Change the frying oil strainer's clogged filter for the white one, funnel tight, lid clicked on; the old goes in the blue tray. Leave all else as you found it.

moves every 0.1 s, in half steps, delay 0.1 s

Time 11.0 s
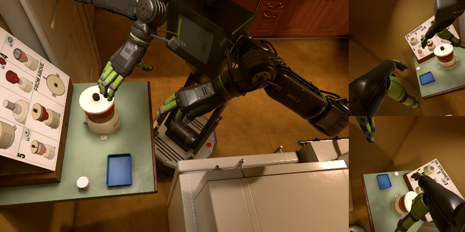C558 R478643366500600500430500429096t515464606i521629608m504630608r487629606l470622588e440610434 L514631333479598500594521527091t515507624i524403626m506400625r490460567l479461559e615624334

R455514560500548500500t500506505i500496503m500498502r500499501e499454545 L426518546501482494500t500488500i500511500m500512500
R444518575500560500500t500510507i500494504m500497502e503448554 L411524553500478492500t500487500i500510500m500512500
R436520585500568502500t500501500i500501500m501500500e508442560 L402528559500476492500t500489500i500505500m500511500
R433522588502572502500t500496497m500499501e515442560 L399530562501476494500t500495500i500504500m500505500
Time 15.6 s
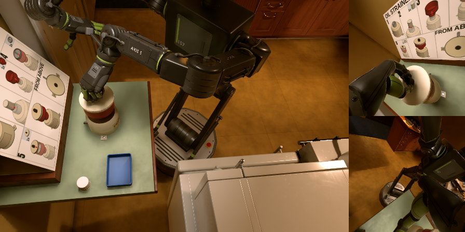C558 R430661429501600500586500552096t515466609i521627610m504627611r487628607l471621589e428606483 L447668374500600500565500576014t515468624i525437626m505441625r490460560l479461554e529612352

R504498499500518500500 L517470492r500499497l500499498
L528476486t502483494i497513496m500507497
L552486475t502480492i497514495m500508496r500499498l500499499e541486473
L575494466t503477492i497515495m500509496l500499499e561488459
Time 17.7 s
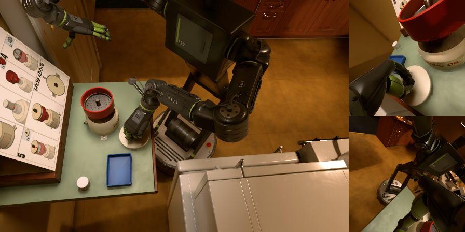C558 R430661429501600500589499545096t515466609i521627610m504627611r487628607l471621589e428608484 L479710359500600501565499576015t515468624i524437626m507441625r490457556l478458551e551633331

L504504501498500502500
L504510501497500505500
L502512502495500505500
L505510503
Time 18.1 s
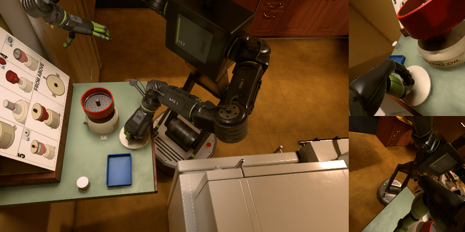C558 R430661429501600500589499545096t515466609i521627610m504627611r487628607l471621589e428608484 L479712359498600498565503576015t515468624i524437626m507441625r490457556l478458551e551635331

L505504503498500502500
hold
hold
R507498484 L502500500t502483494i498512496m499507497
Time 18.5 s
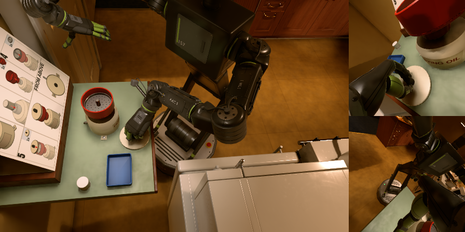C558 R430661429501600500589499545096t515466609i521627610m504627611r487628607l471621589e428608484 L480712359497600498565504576015t515468624i524437626m507441625r490457556l478458551e551636331

R513498465500502502500 L502500500500498500500t501494499i499504499m500502499
R520500439500504502500 Lt500501500i500499500m500499500
R525502417500504500500 L504496499t500503500i500497500m501497500
R528502400500504500500 L504482499t500505500i500495500m500495500
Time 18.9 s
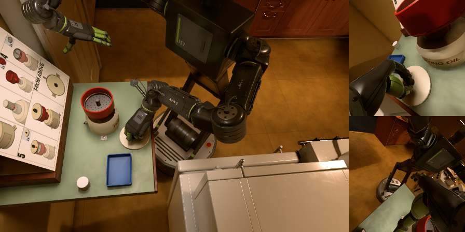C558 R433662416500600500590499543096t515466609i521627610m504627611r487628607l471621589e428606473 L480712359497600498564504577019t515470624i525435626m506439625r490457556l478458551e550636331

R530502391498504500500 L502464500500502500500t500517500i500484499m500482500r500502504l500501504
R534500389498506500500e524502391 L506440499500504500500t500527500i499475499m500473500r500501503l500501503e514460499
R536500388498506500500e531508387 L513422495500506500500t500527500i499474499m500471500r500502507l501502506e528446496
R534502389498506500500e538518388 L524416489500510500500r500501504l500500503e547446492
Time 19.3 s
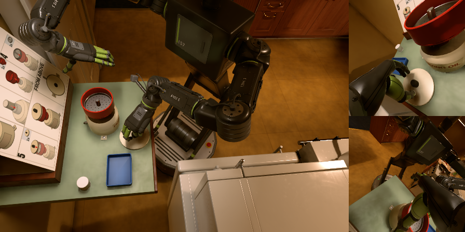C558 R439662392501600500592499539096t515466609i521627610m504627611r487628607l471621589e433607450 L480701358497600498566504575068t515495625i524411626m507413626r490458560l478460554e554628330

R533508393498510500500 L533418481500514498500r500500504l500500503
R525526417498528502500 L542422475502518498500r500500502l500500502
R518546447498544502500 L547424472502522498500r500500502
R506556478498542502500 L549426471502522498500r500500502
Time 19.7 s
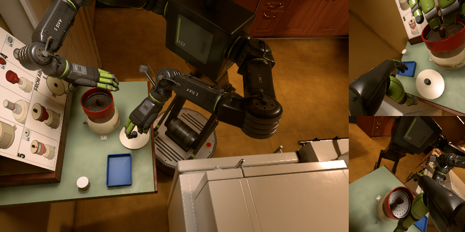C558 R444668373500600500598500521096t515466609i521627610m504627611r487628607l471621589e438612436 L489684352498600499575502566084t515503624i524404625m507404625r490459564l478460558e571620328

R502554498498532500500e475530519 L548426474502522498500r500500502l501500501
R499544506498522500500e477528517 L546432474502522498500
R499532504498514500500 L540438475500520498500r500501501
R498516502 L530452479500514498500l500501501e551490510
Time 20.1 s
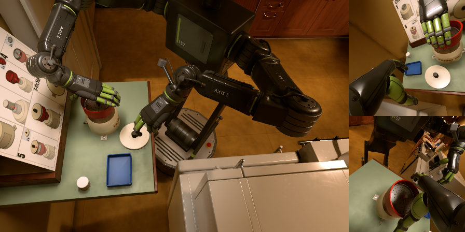C558 R444678373500600500600500503096t515466609i521627610m504627611r487628607l471621589e434617439 L498670346499600500585501553084t515503624i524404625m507404625r490459566l479460559e591617329

R500504502 L522468487500510498500
L511484496
R501500504
hold
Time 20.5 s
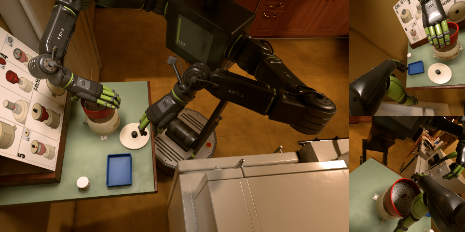C558 R444679372500600500600500503096t515466609i521627610m504627611r487628607l471621589e433617439 L501666344500600500587501549084t515503624i524404625m507404625r490460566l478461560e595616330

R499498504 L500498502
hold
hold
hold
hold
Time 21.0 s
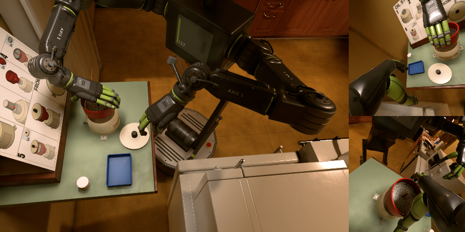C558 R444679373500600499600500503096t515466609i521627610m504627611r487628607l471621589e433617439 L501666344500600499587501550084t515503624i524404625m507404625r490460566l478461560e595616330

R501498504 L499498504
R499498506 L497500505
hold
L501498504
hold
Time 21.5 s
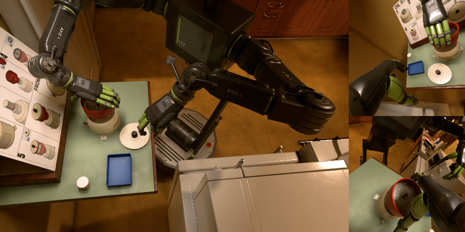C558 R443679373500600499600500503096t515466609i521627610m504627611r487628607l471621589e433617440 L501666345500600499587500550084t515503624i524404625m507404625r490460566l478461560e595616330

hold
R502496502502502500500t500507506i500488509m500488509r500489509l501488510
R504492501t500512509
Rt500512508i500488509m500488509r500488509l501488510
Ri500488507m500488507r500487508l500489507
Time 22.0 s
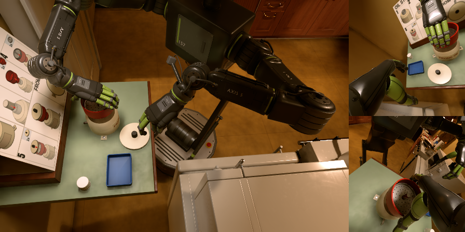C558 R444678373500600500600500502096t515472614i521618616m504619618r487620614l472610598e433617440 L501666345500600499587501550084t515503624i524404625m507404625r490460566l478461560e595616330

Rt500504502i500498501m500488505r500487506l500489506
Rt500503502i500502498m500488503r500487504
Rt500505503m500501499r500488501l500491504
Rt500508504l500492503
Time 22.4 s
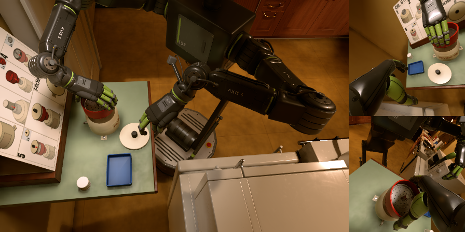C558 R445678373500600500600500502096t515481619i521615619m504609624r487604622l472596607e434617439 L501666345500600499587501550084t515503624i524404625m507404625r490460566l478461560e595616330

Rt500510504r500501500l500491502
Rl501499500
Rt500509502i500495502m500497501r500506500l500516492
Rt500519503i499490504m500493501r500503500l501515493
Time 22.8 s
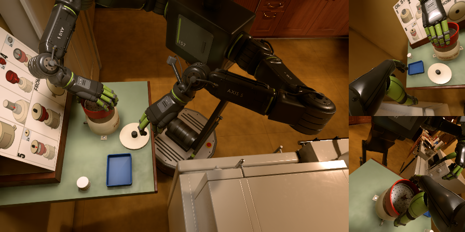C558 R444678373500600500600500502096t515486622i521617617m504611622r487605621l471591608e434616439 L501666344500600500587500550084t515503624i524404625m507404625r490460566l478461560e595616330

R499500504500494498500t500527503i499486505m500490502
R501500504500484498500m500488502r501498500l500502499
R502500502500472500500t500529504i500480507m501481504r501496501
R502500502500458500500t497529504l500499501
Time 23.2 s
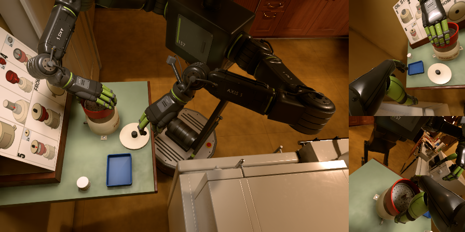C558 R444678373500600500600500507096t518492623i520614618m502612622r487608621l472606601e434617438 L501666345500600499587501550084t515503624i524404625m507404625r490460566l478461560e595616330

R502500502500440498500t493529503i502481507m504482503r500494502l500498501
R502502502500422498500t490531503m504483502r500496501
R502502500500404500500
R504502499500392500500t491532503i501483506r501498501l500502499
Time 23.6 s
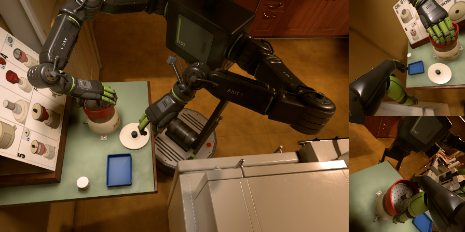C558 R444677372500600500585500552096t517490624i521613620m503610624r487606622l472603603e442621425 L501666345500600499587501550084t515503624i524404625m507404625r490460566l478461560e595616330

R506502499500388500500e564486444
R508502498500386498500t497532504
R508502500500386498500t499532504l500499501
R509502502500386498500e520462500
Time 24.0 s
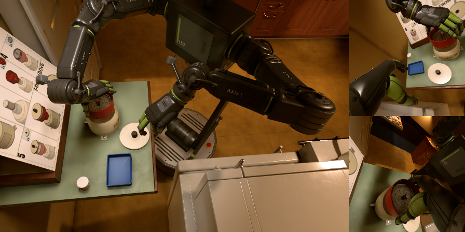C558 R445677372500600500520500598096t513489623i523614620m504611624r488606622l472605602e452617418 L501666344500600499587501550084t515503624i524404625m507404625r490460566l478461560e595615330

R509502502500388500500e513452514
R509502504500388498500e501452524
R508502507500388498500e489454537
R508502507500388498500t499532504i498483505m501483502e481458547
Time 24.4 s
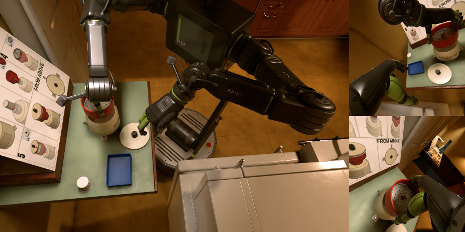C558 R446677372499600501442499581096t514489623i523614620m504611624r487606622l471604602e452606423 L501666344500600500587501550084t515503624i524404625m507404625r490460566l478461560e595615330

R508502509499386496500e463474557
R506502509499388496500e447490568
R504502509499388496500
R504500509499388496500t499532504i498483505
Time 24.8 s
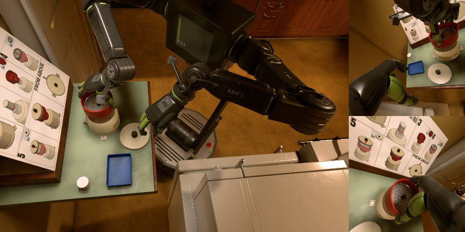C558 R447677373499600500401499513096t515490623i522614620m504611624r487606622l471604602e443601437 L501666345500600500587501550084t515503624i524404625m507404625r490460566l478461560e595616330

R502502510499386496500
R502502510499386496500
R500502510499390496500e448528601
R500502508499394496500e456534593
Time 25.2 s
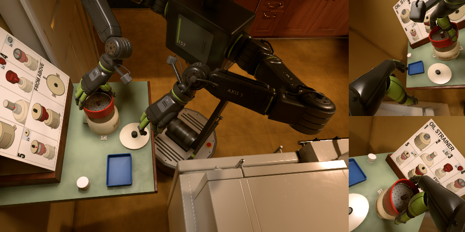C558 R446677374498600500424499436096t515490624i522614620m504611624r487606622l471604602e432604457 L501666345500600500587501550084t515503624i524404625m507404625r490460566l478461560e595616330

R500502508501410496500e466536573
R499502506501428496500e477532548
R501502506501450496500
R501502506502468498500
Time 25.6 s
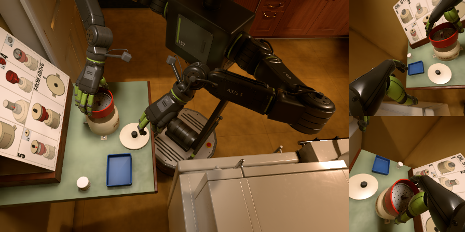C558 R446677374499600499470499405096t515490624i522614619m504611624r487607622l471604602e427609468 L501666345500600499587501550084t515503624i524404625m507404625r490460566l478461560e595616330

R501502506502484498500
Rt500532504i497484506
hold
hold
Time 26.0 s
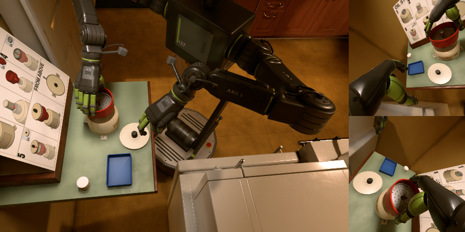C558 R446677374500600498484498401096t515490624i522615619m504611624r487607622l471604602e426611470 L501666345500600500587500550084t515503624i524404625m507404625r490460566l478461560e595616330

R500498502500500500500
hold
hold
hold
R501500504502502500500t499528504i498484505m502485502
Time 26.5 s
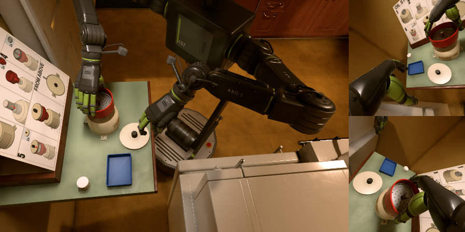C558 R446677374500600498484498401096t516490624i522615620m504611624r487607622l471604602e426612470 L501666345500600499587501550084t515503624i524404625m507404625r490460566l478461560e595616330

R503502505504506499500t500512503i499493503m501493502r500498500
R503502505504512499500t500499500i500501500m500501500r500501500
R503502505502522500500t500497498i500503498m500502498r500503499l500503498
R505502503502538500500t500496498i500503498m500504497r500505498l500505497
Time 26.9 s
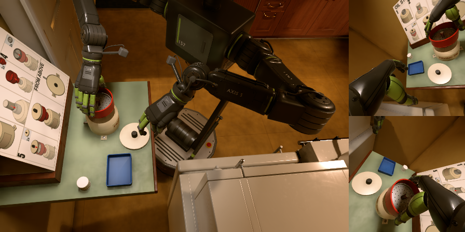C558 R446677375500600499475499403096t515487623i522618618m504614623r487609621l471605602e427610469 L501666345500600499587500550084t515503624i524404625m507404625r490460566l478461560e595616330

R504502501502556500500t500490494i499509492m500511491r501511492l500511492
R506502501502576502500t501480486i498512488m500515487r501515490l499514488
R506498499500590502500t500484489i499508491m500509491r501510492e536464421
R505496495500604502500t498492494i500501499m500503497r500507494l499506494
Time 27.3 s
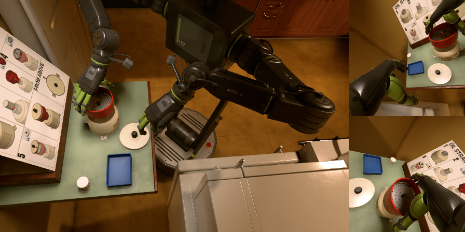C558 R447678375500600500430500429096t516470612i521629608m504627611r488623612l471618591e431605458 L500666345500600499587500550084t515503624i524404625m507404625r490460566l478461560e595615330

R503496495500614502500t499498498i500497503m500499501r500504496l500503496
R505498495500618502500m500499501e561488393
R503496495502618502500
R501498496502618502500i500499501
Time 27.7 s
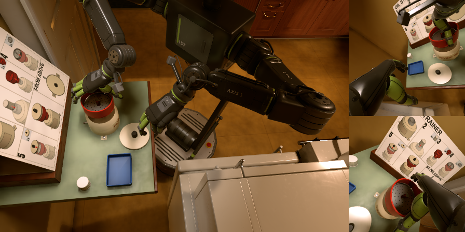C558 R447677373500600499400500496096t515468610i521626610m504627612r488626608l471619590e440602442 L501666344500600499587500550084t515503624i524404625m507404625r490460566l478461560e595616330

R499498496502618502500
R498498498500618502500
R496498499500618500500
R494500499500616500500e521546455
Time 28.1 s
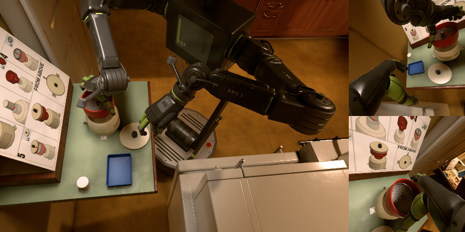C558 R446677372500600500442500582096t515468610i521625611m504626612r488627608l471619590e450610422 L501666344500600499587501550084t515503624i524404625m507404625r490460566l478461560e595615330

R492500502500616502500
R493498504500616502500e507538476
R493498506500616500500e498530488
R493498506500616502500e481528506
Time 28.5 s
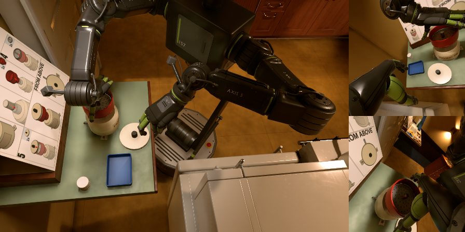C558 R445677371500600500526500597096t515468610i521625611m504626612r488627608l471619590e451617418 L501666344500600499587501550084t515503624i524404625m507404625r490460566l478461560e595615330

R493500508500616502500e455528530
R494498509498616500500e438510556
R494498511498614500500e438488572
R498496511500596500500e450482572
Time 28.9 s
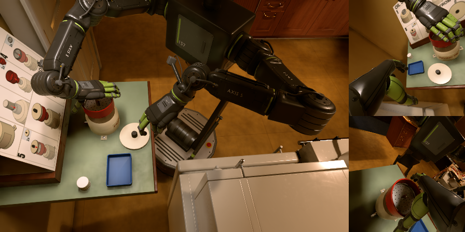C558 R444677372500600501590500543096t515468610i521625611m504626612r488627608l471619590e440619428 L501666344500600500587500550084t515503624i524404625m507404625r490460566l478461560e595615330

R502496508500574500500
R503498505498548500500
R501498504498530500500e478506531
R500498502498514500500
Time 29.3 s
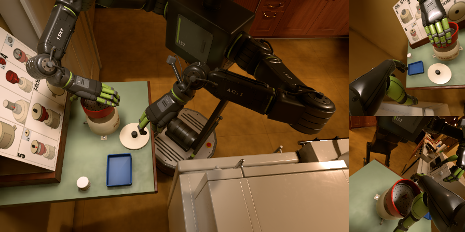C558 R444677373500600501600500504096t515468610i521625611m504626612r488627608l471619590e434617439 L501666345500600499587501550084t515503624i524404625m507404625r490460566l478461560e595616330

hold
hold
hold
Rt500504503i500493505m500494505r500494505l501493506
R501498504500498500500t500510507i500487509m500488509r500488509l501488510
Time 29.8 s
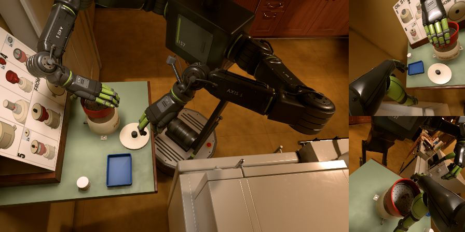C558 R444677373500600500600500502096t515468611i521624612m504625613r488626609l472618592e433617440 L501666345500600499587500550084t515503624i524404625m507404625r490460566l478461560e595616330

R501498504500496500500t500512508i500487509m500487509r500488509l500488510
Ri500488508m500487508r500488508l500488508
R498500502500496500500t501505503i500501499m500487505r500488506l500489506
R496500503500494500500t500503502i500501498m500496502r500487504
